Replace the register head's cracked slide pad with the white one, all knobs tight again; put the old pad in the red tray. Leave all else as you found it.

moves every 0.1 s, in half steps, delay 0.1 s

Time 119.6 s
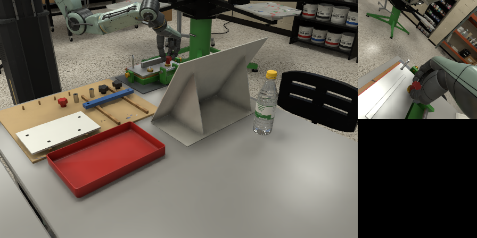C531 R487625597500600499562501578022t520536648i530576649m508578650r487552567e393588600

R502490499
R502492499
Rt498511497
Rt498508498i500498499m500495498
hold
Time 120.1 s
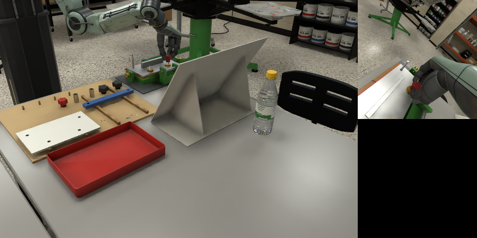C531 R487624597500600499562501579022t520536648i530576649m508579650r487552567e394587599

hold
R499482498
R492468493
R477468480502504499500t500508498
R457480465500508500500
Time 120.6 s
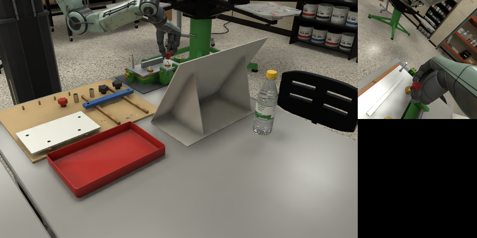C531 R486619596500600499562500578023t519536648i531576649m508579650r487552567e395587599

R439490448500516500500t500509498m500494498
R426500438500524500500t501510497i499497499m499493497
R423508433500526500500t501512497i499496499m499492497
R422510432501528502500
R422512432500528503500t501513497i500495499m500492497
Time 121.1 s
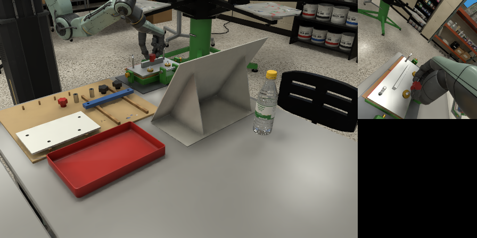C531 R468618580501600500576499565022t519536648i530576649m508579649r487552567e381593597

R422512432500528503500
R422512432498528501500
R422510432498528501500
R420510433500528503500
R420512430500528503500
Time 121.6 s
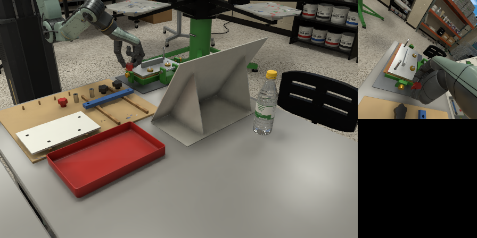C531 R444621559501600500592499539021t520537648i531574649m508579649r487552567e363598600

R420512430498528501500
R422510432498528501500
R422512432500528503500
R422512432500528503500
R420512430498528501500
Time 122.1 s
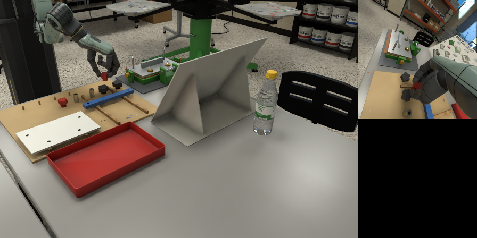C531 R424624542501600500599499516021t520537648i531574649m508579649r487552567e356599601

R420512430498528501500
R420510430500528503500
R422510429498528504500
R422512429497526502500
R423512433498524501500
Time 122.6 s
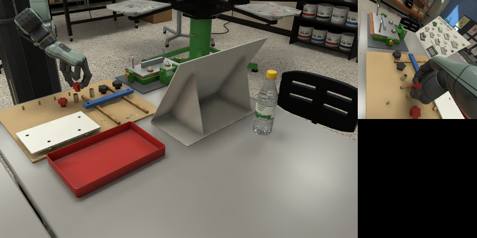C531 R402627523500600500599500489020t520537648i531574649m508579649r487552567e351599599

R428510437
R437510442500504503500
R449514454
R461518467
R477530480
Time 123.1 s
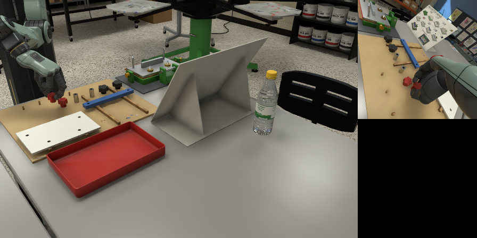C531 R384631507500600501598500481020t520537648i531574649m508579649r487552567e348597590

R489540489
R495536496t499512497i499498500m500490497
R500526500
hold
R500504500
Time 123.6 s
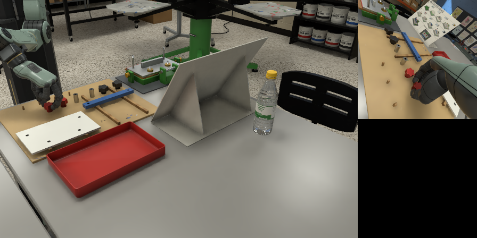C531 R382638506500600500598500481021t520536648i530573649m508578649r487552567e347597590

hold
hold
R500500500
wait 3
R500500500
hold
hold
